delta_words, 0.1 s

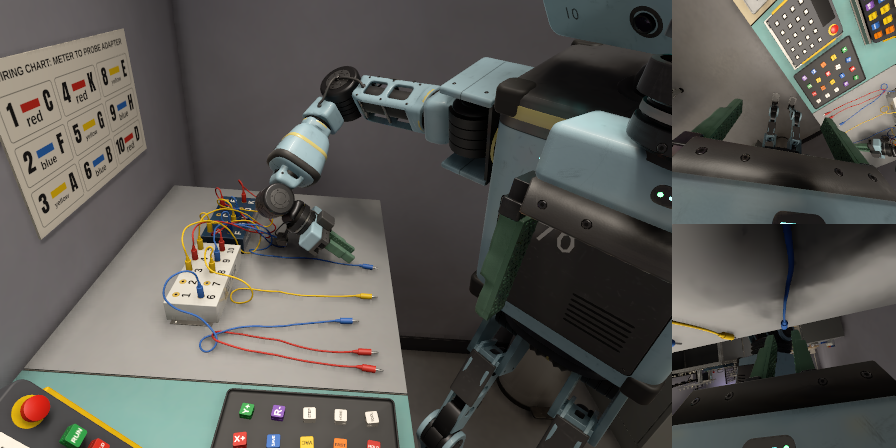R 66 544 748, 81 59 -2, 3 0 100, 22. L 152 170 147, -1 100 0, -63 -1 78, 110. Base. Camera 587, 4 53 85, 100 -7 0

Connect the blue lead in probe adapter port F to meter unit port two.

R right 2 down 1 near 1 cw 1 L right 0 B500500500
